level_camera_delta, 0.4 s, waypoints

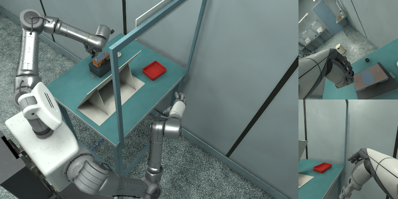R 166 1055 769, -21 70 68, 62 -45 65, 104, tips 9 -10 133, 25 112 135, 7 113 135, -11 113 131. L -296 1054 1140, 0 100 0, 85 0 -52, 18, tips 16 -32 134, 26 -67 135, 6 -65 135, -11 -47 60. Base. Camera 1220, 4 80 60, 100 -5 0

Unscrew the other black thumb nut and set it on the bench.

R499500501500500500500t500500500i500500500r500500500 L468510528500571500485t498486496i499509498m500507497r500501500 B500500500
